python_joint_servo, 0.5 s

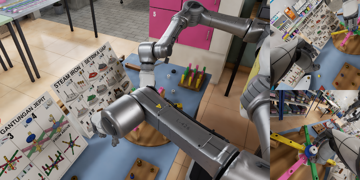R joints 98 22 -81 96 114 -47 -28, 501 207 121, 1 0 -100, -39 92 0, 45, tips 14 20 134, 26 81 135, 7 81 135, -11 44 71. L joints 108 120 -101 119 110 -55 -6, 485 531 244, 0 0 -100, -92 40 0, 32, tips 15 -27 134, 25 -75 135, 7 -75 135, -11 -44 71. Torso joints 627. Base. Camera 205 849 804, 38 -65 -66, -87 -48 -2
right.servo_j([1.705, 0.380, -1.420, 1.671, 1.992, -0.826, -0.495])
right.gripper.move(0.045)
right.move_thumb(0.014, 0.020, 0.134)
right.move_index(0.026, 0.081, 0.135)
right.move_middle(0.007, 0.081, 0.135)
right.move_ring(-0.011, 0.044, 0.071)
left.servo_j([1.881, 2.086, -1.764, 2.076, 1.917, -0.959, -0.112])
left.gripper.move(0.032)
left.move_thumb(0.015, -0.027, 0.134)
left.move_index(0.025, -0.075, 0.135)
left.move_middle(0.007, -0.075, 0.135)
left.move_ring(-0.011, -0.044, 0.071)
torso.move(0.627)
base.move(0.000, 0.000, 0.000)

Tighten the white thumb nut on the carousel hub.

right.servo_j([1.647, 0.249, -1.261, 1.410, 2.169, -1.227, -1.044])
right.move_thumb(0.013, 0.020, 0.134)
left.servo_j([1.887, 2.087, -1.756, 2.074, 1.921, -0.973, -0.110])
left.move_thumb(0.014, -0.026, 0.134)
left.move_index(0.025, -0.074, 0.135)
left.move_middle(0.007, -0.076, 0.135)
torso.move(0.623)
